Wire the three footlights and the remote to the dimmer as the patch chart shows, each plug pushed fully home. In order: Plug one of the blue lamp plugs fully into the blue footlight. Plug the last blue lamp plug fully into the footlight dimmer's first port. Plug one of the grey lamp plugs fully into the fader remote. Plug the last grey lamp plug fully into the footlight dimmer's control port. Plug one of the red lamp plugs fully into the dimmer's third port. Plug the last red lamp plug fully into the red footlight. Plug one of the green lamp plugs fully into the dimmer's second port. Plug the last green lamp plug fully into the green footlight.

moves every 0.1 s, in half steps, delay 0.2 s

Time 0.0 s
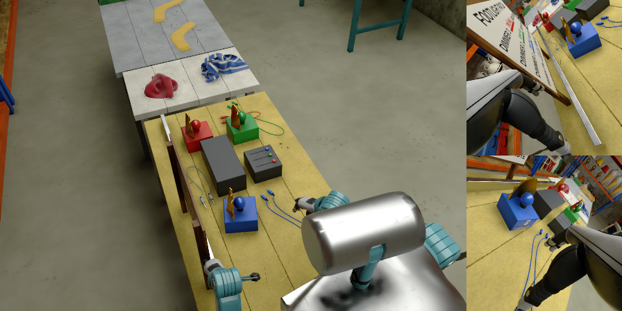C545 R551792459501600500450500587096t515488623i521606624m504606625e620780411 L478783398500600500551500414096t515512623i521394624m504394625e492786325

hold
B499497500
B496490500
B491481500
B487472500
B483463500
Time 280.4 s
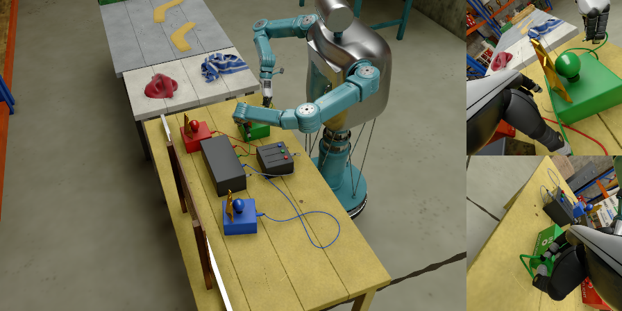C545 R525817650480598499508501400001t518534606i519557608m507545563e525767748 L496813607516598508548499412072t515512623i516395624m507456574e560753550

R520502477498488501500
hold
hold
hold
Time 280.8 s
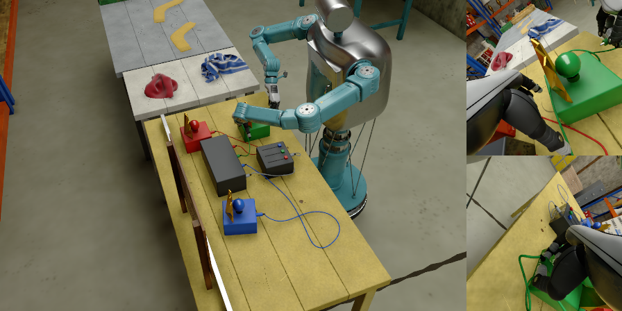C545 R531818642479598496520500402002t518534606i519557608m507545564e521771738 L496813607516598508548499412072t515512623i516395624m507456574e560753550

hold
hold
L499500498
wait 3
R500514487499494503500 L504514498
R503526474498486505500 L506530499
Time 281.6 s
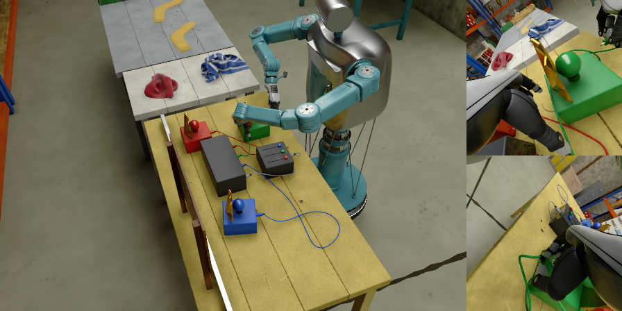C545 R531818642479598496520500402002t518534606i519557608m507545564e521771738 L496813606515598508548499412072t515512623i516395624m507456574e560753550

R504532467499482507500 L504536500
R503534465499482507500 L503532501
R500536473500486504500 L502518499
R498534483499492503500 L500506500
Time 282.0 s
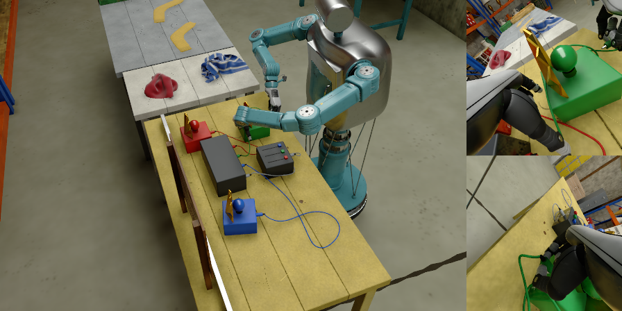C545 R531822638476597493528500404002t518534606i519557608m507545564e520773734 L497818606516598508548499412072t515512623i516395624m507456574e561756550

R496522493498496501500
L500500500
hold
hold
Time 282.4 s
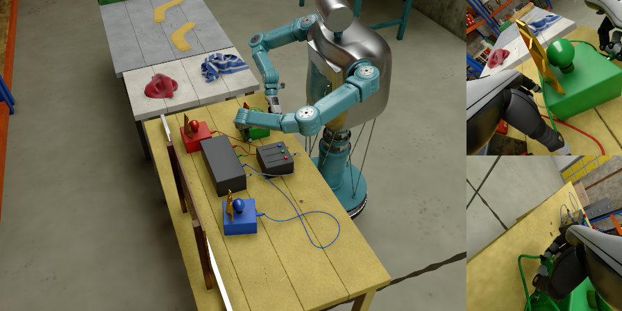C545 R531829633475596491535501406002t518534606i519557608m507545564e520777730 L497820606516598508548499412072t515512623i516395624m507456574e561757551

R494500496
R488500493
R488498493
R489498496
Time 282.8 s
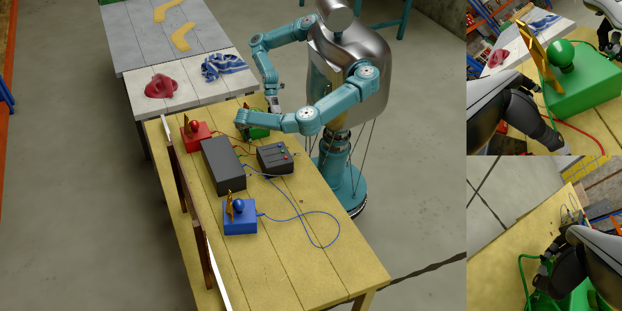C545 R531829633475596491535501407002t518534606i519557608m507545564e520776730 L497820606515598508548499412072t515512623i516395624m507456574e561757551

R490498498
R490500498
R492500497
Rt500505498i500495498
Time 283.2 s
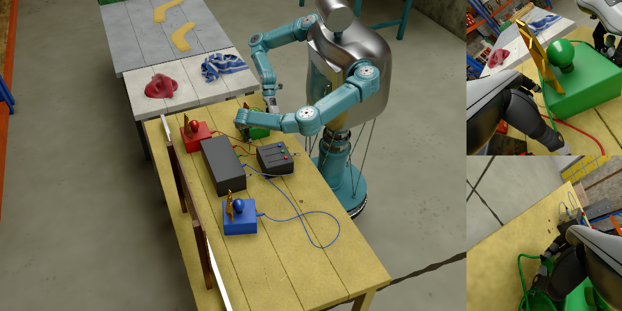C545 R528829632475596491536500407002t518534606i519556607m507545564e519776729 L497820606515598508548499412072t515512623i516395624m507456574e561757551

Rt500503499i500498500
hold
Rt500502499i500499500
R500500500498502501500t500503499i500498499m500500499
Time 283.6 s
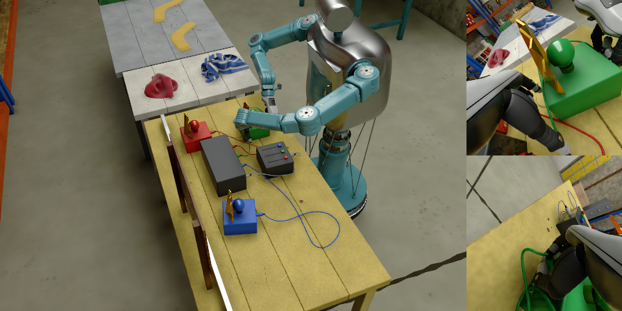C545 R527829632475596491535500406000t518538605i519552606m507545564e519776728 L497820606516598508548499412072t515512623i516395624m507456574e561757551

R500502500495504509500i500497499
R502504499495506518500t500503499
R502506499494506523500t501504499i501496499
R501506497491508527500
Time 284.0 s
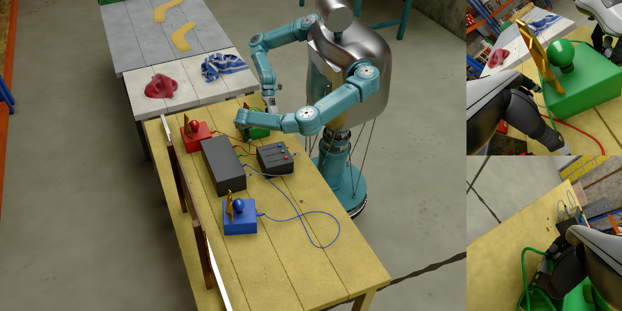C545 R527829632473596490534500406000t518538605i519552606m507545563e520777729 L497820606516598508548499412072t515512623i516395624m507456574e561757551

R499506498490508529500t501505498
R499504498491508527500t500505498i500496498
R499502498492508524500
R496502497493506521500
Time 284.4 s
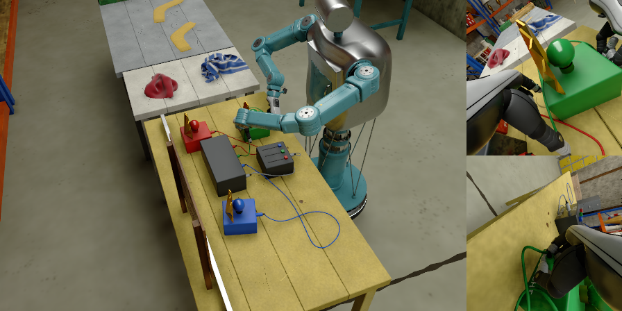C545 R526830631454588486529500404000t518540605i520551607m507545563e524783730 L497820606516598508548499412072t515512623i516395624m507456574e561757551

R496502497495504513500
R497502499499502507500t500505498
R497500499499500503500
hold
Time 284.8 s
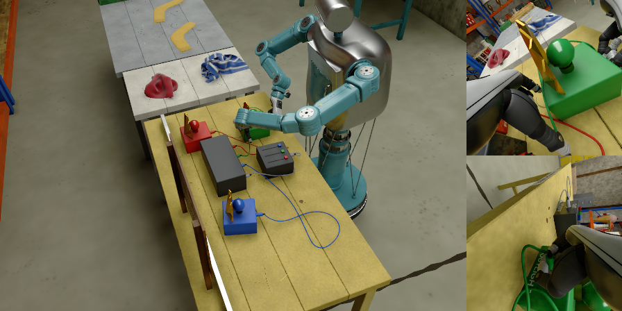C545 R525830631441579485524499403000t518540605i519550607m507545562e529788731 L497820606515598508548499412072t515512623i516395624m507456574e561757551

hold
Ri501495498
R497500499500498500500
R496500500500494500500
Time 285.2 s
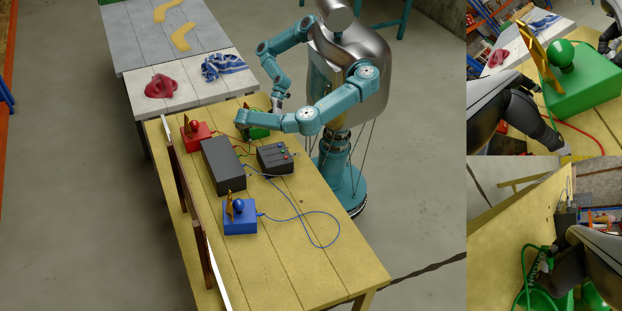C545 R525830631440578484524499403000t518540606i519551607m507545562e529788731 L497820606515598508548499412072t515512623i516395624m507456574e561757551

R496500500500492500500t501506497
R496500500500494500500i501495497
R497500499500496500500
hold
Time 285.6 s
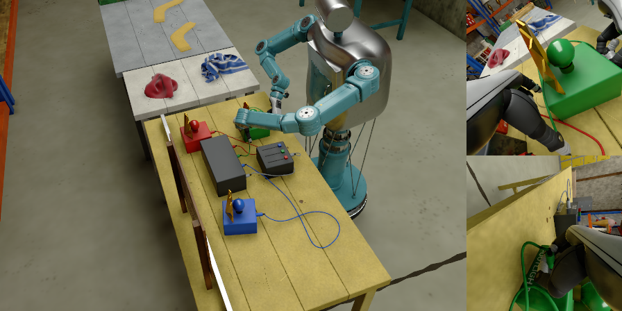C545 R524830630440578482528499404000t518540606i520550607m507545563e528787732 L497820606515598508548499412072t515512623i516395624m507456574e561757551

hold
Rt500506497m500499504
Rm500500504
Rm500500504
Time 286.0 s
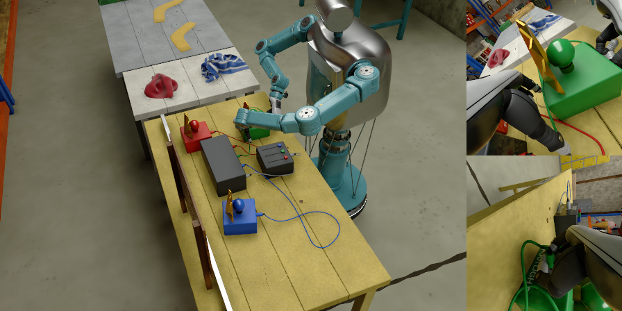C545 R524830630441578481529499404000t518540606i520550607m507545563e528786732 L497820606515598508548499412072t515512623i516395624m507456574e561757551

Rm500500504
Rm500500504
Rm500500504
Rm501500504
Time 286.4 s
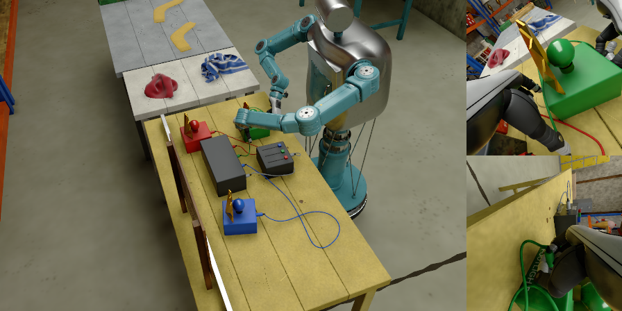C545 R524830630441578481529499404000t518540606i520550607m507544567e528786732 L497820606515598508548499412072t515512623i516395624m507456574e561757551

hold
Ri500497498
Rm499499502
Rm499498502
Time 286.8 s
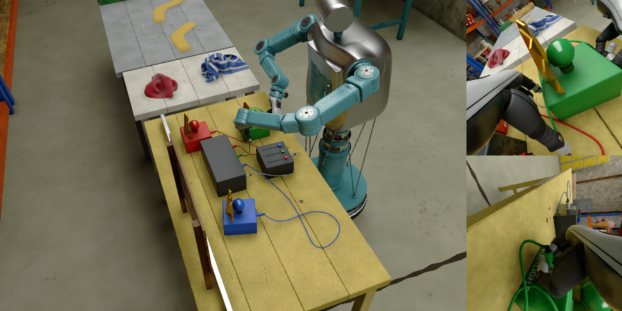C545 R524830630441578481529499404000t518540606i520550608m508544568e528786732 L497820606515598508548499412072t515512623i516395624m507456574e561757551

Rm499498501
Rm499498501
Ri501498499m499498501
hold
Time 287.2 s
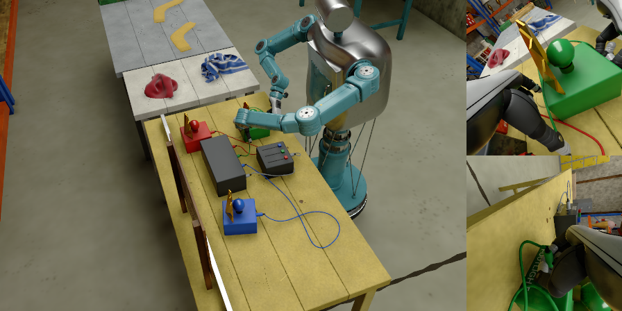C545 R524830630441578481529499404000t518540606i519551608m507543568e528786732 L497820606515598508548499412072t515512623i516395624m507456574e561757551

Rm500499502
Rm501500504
hold
R497500499m501501505
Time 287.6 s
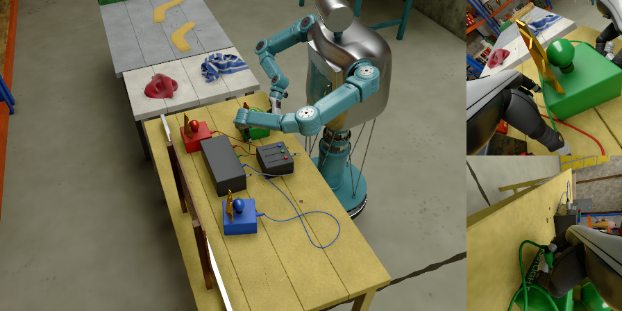C545 R524830630441578481529499404000t518540606i520551608m506541568e528786732 L497820606515598508548499412072t515512623i516395624m507456574e561757551

R495500498m501501505
hold
R495500498
hold
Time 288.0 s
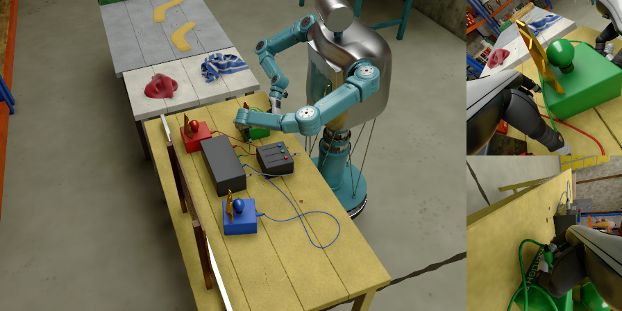C545 R524830630441578481529499404000t518541606i520552609m507542570e528786732 L497820606515598508548499412072t515512623i516395624m507456574e561757551

hold
R494500501501492497500
R494500501502482495500e477466507
R494502501502478495500
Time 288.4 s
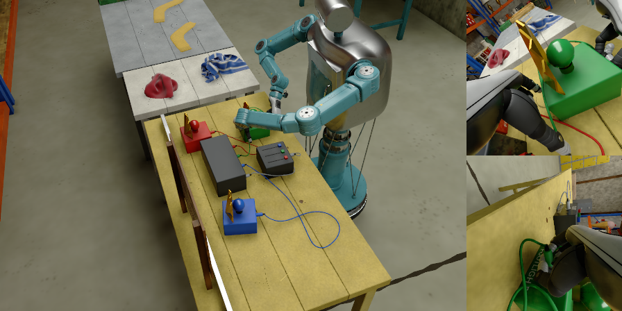C545 R524830630441578481530499404000t518541606i520552609m508542570e527786732 L497820606515598508548499412072t515512623i516395624m507456574e561757551

R494502501503478496500
R494500501505478496500
R493500499502480495500
R492500497501488497500i500498499m499497499
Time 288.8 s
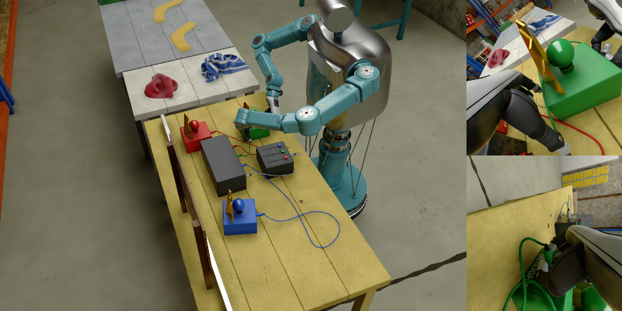C545 R524830630447580473545500411000t519541606i520552609m508542571e523779733 L497820606515599508548499412072t515512623i516395624m507456574e561757551

hold
R495502498m499496499
Rm499497500
Rt498498500i499502498m499503504
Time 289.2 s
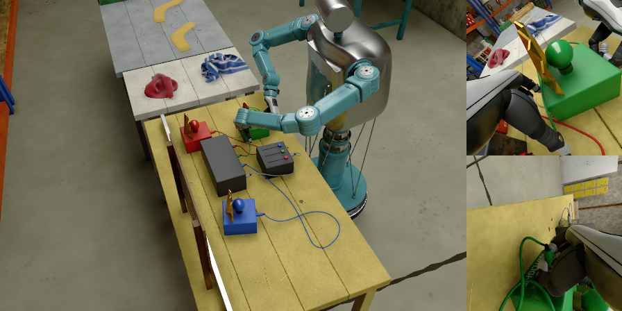C545 R524830630450581470551500414000t520541606i520553610m507540570e521775733 L497820606515598508548499412072t515512623i516395624m507456574e561757551

R499502498t498491501i498508498m500505505 L497502499
R502502499t497483500i497513498m500505505 L496504497
Rt497481501i498514497m500504505 L498506496
Rt497482501i498510497m500503504 L499508498
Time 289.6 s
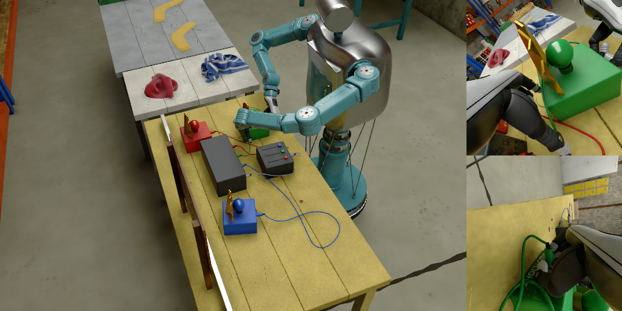C545 R524830630450581470551500414000t519539606i519559610m506542572e521775733 L497820606515598508548499412072t515512623i516395624m507456574e561757551

R496500500t497488500i499504499m500501501 L500506500500498500500
R496498502t497492500i500499501m500499499
R501498502503502496500
R505496502504506494500t497498500i500498501
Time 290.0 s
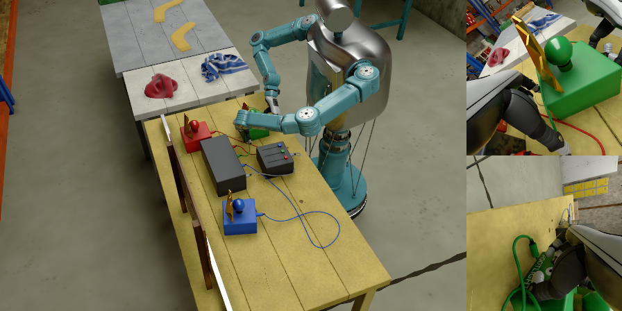C545 R524830630450581470551500414022t518521606i517570607m506545576e521776733 L497821606516598508549499413072t515512623i516395624m507456574e561758551

R510496502505508491500t498502499
R512496501505510491500t499504499
R512496501505510491500t502507500
R512496503505510491500t502507501
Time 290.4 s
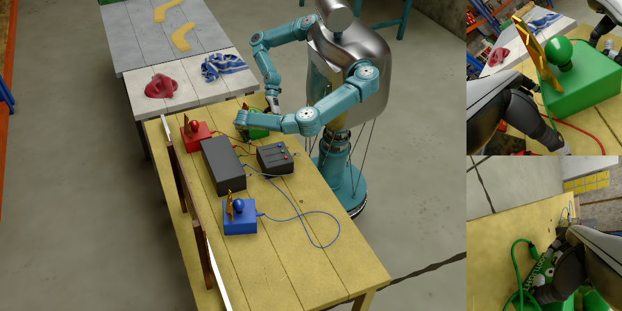C545 R526829631453585475547500412022t515519606i517568608m506544574e521776733 L497821606515598508549499413072t515512623i516395624m507456574e561758551

R512496501505510491500
R512496501503510492500t501503500
R510498502503510492500
R510498502505510491500
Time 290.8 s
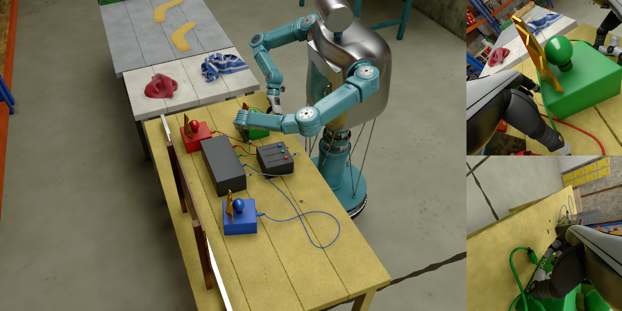C545 R528828632457588481540500408015t517526607i517568608m506544574e521777731 L497821606515598508549499413072t515512623i516395624m507456574e561758551

R511496499505508491500
R511496499503508492500
hold
hold
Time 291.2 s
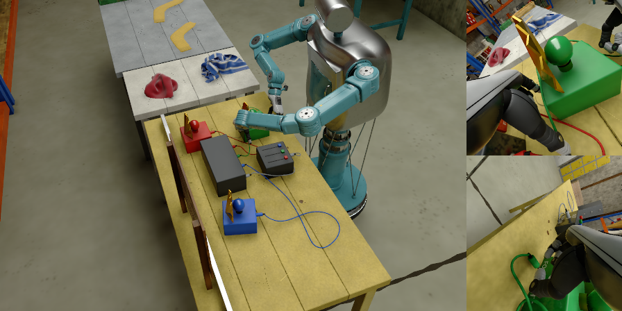C545 R531828632461591486533500406014t518527606i517568608m506544574e521778730 L497821606515598508549499413072t515512623i516395624m507456574e561758551

R500500500
hold
R502502499t500501500i500498500
R505512497502494499500t499500500i500498499
R510522493502490499500t500503499i501496498m500500498
R510526493501488497500t500499500i500499500m500499500
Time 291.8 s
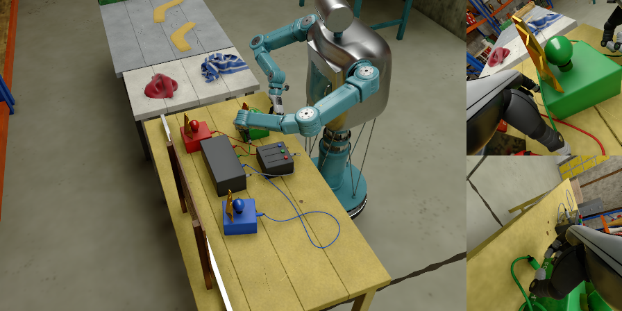C545 R532828632462592487532500405013t517527606i517567608m506544574e521779730 L497821606515598508549499413072t515512623i516395624m507456574e561758551

R508528494501490497500t500502499i500497499m500500499
R507528496t500500501i500500501m500500501
R504524498500498500500t500501500i500498500
R500514500t500500501i500501501
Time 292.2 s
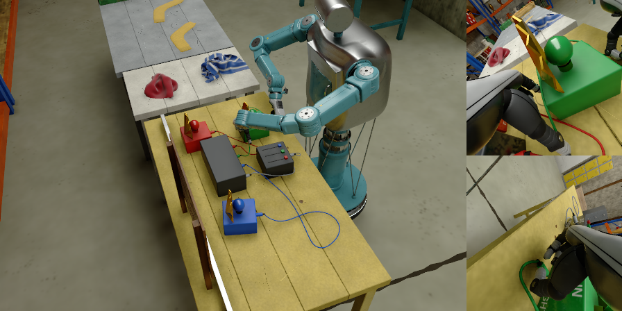C545 R533834631465592485539501408010t517529606i518564607m506543574e521780728 L497821606515598508549499413072t515512623i516395624m507456574e561758551

hold
hold
R503502501t500503500i500498501
Rt500505500i500496501
R503502501
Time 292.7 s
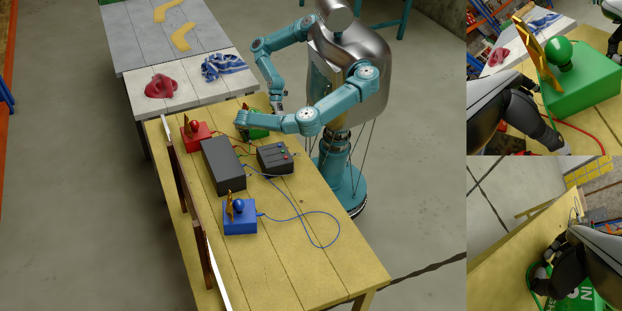C545 R534836630465592485540500408010t517529607i518564607m506544574e522781728 L497821606515598508549499413072t515512623i516395624m507456574e561758551

R501502502i501495500
Ri501495500
Rt501502500i501495500
Rt500502500i500495500
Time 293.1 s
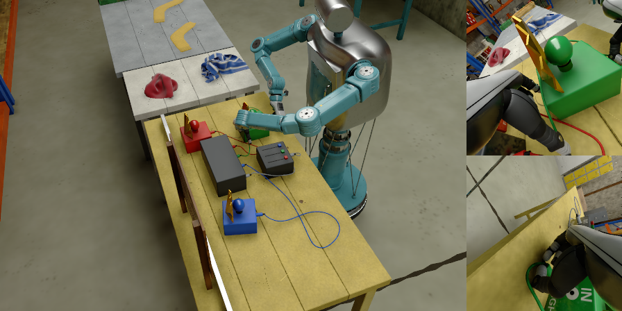C545 R534836630465592485540500408004t517533607i518561608m506544574e522781728 L497821606515598508549499413072t515512623i516395624m507456574e561758551

Rt500503500i499500500
Rt500503500i500501500
Rt500503500
Rt500503500
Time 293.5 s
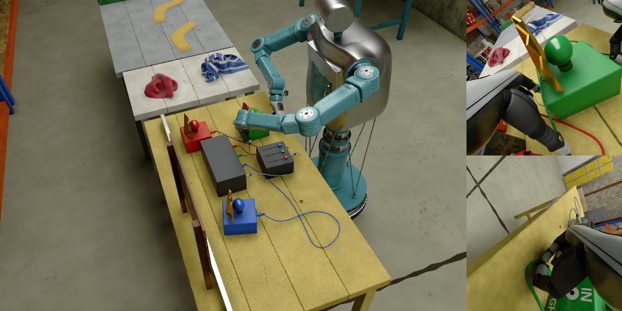C545 R534836630465592485540500408000t517536607i519556608m506544574e522781728 L497821606515598508549499413072t515512623i516395624m507456574e561758551

Rt500503500
R500500500t500504500
R500492500
R498482501t500504500
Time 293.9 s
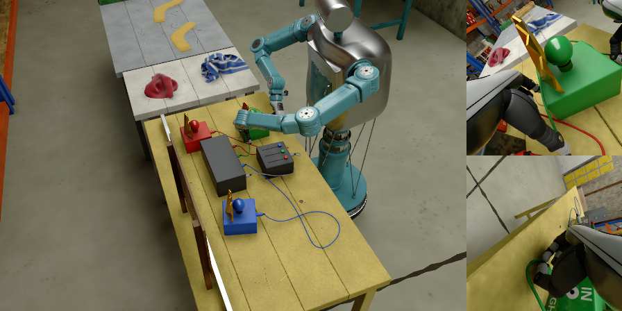C545 R534836631465592485540500408000t517538607i519558608m506544574e522781728 L497821606515598508549499413072t515512623i516395624m507456574e561758551

R495472507500504500500t500504499
R493468512500508500500t500505499
R494468516500508500500
R495472513500506500500t500500499
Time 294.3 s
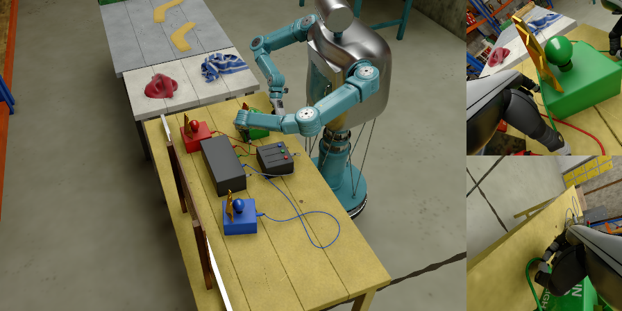C545 R533832632465592486538500408000t517541607i518559609m506544574e521780729 L497821606515598508549499413072t515512623i516395624m507456574e561758551

R495484509500504500500t501503497i501494497m500500499
Rt501507495i501491496m500500497
R500500500t502510494i502490495
Rt501509495m500500497
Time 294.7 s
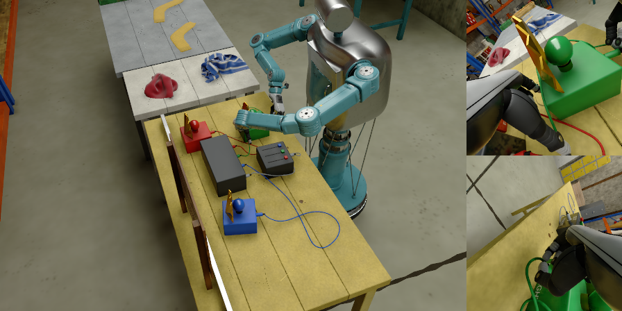C545 R532827634464592487534500406000t517541607i519559608m506544574e521777731 L497821606515598508549499413072t515512623i516395624m507456574e561758551

Rm500500497
Rm500500497
Rm500500497
R500500500503500496500m500500497
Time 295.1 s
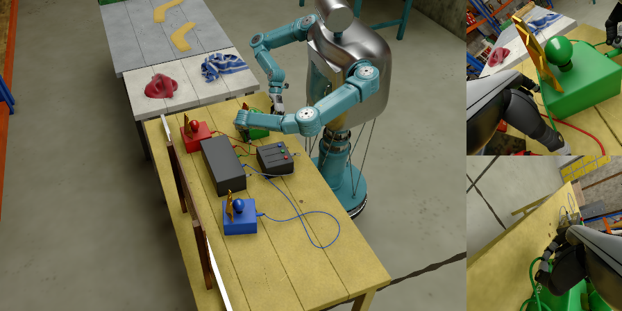C545 R533827634464592487534500406000t518542606i520558608m506544570e521777731 L497821606515598508549499413072t515512623i516395624m507456574e561758551

R498500501504498489500m500500497
R496502502506498486500
R494502501507498483500m500500497e486478494
R496500500505500487500e488482495
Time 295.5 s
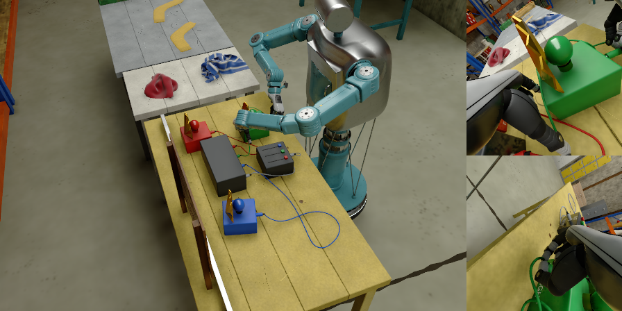C545 R532828634469594489535501406000t518542606i520558608m506544566e520776731 L497821606515598508549499413072t515512623i516395624m507456574e561758551

hold
Rm500501498
hold
hold
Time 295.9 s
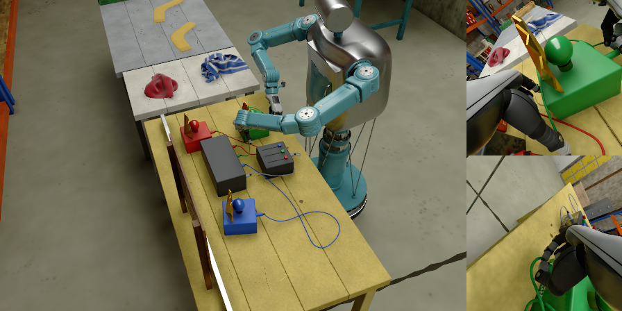C545 R532828635476597492535501406000t518542606i520558608m506544563e518773730 L497821606515598508549499413072t515512623i516395624m507456574e561758551

R499500498
R495500498
R492498497
R491498495
R491500495
R489500496
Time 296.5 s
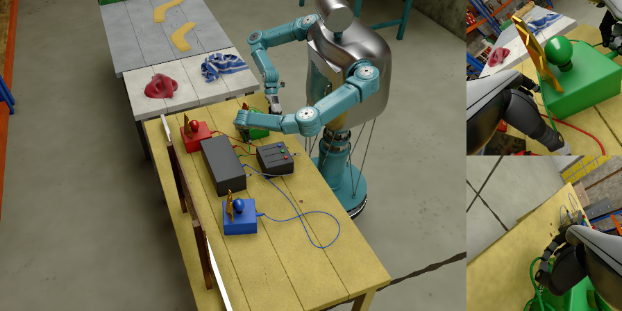C545 R531828634476597492535501406000t518542606i520558608m506545562e518773730 L497821606515598508549499413072t515512623i516395624m507456574e561758551

R491500495
R492500497
hold
hold
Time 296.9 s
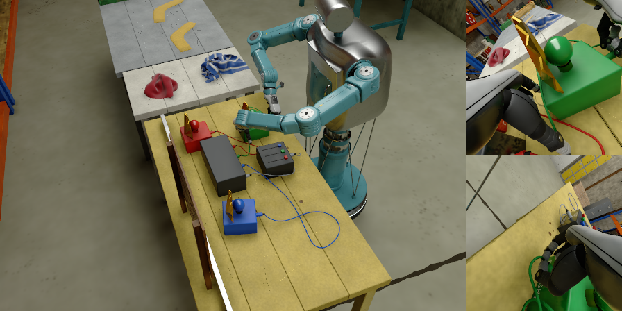C545 R530828634476597492535501406000t518542606i520558608m506545562e518773729 L497821606515598508549499413072t515512623i516395624m507456574e561758551

hold
R492500497500502500500t501512493i501488493m500500501 L506502499500498500500
R488500495500504500500t501513492i501487492 L513502498500496500500e510492484
R486500494 L513500500e510490484
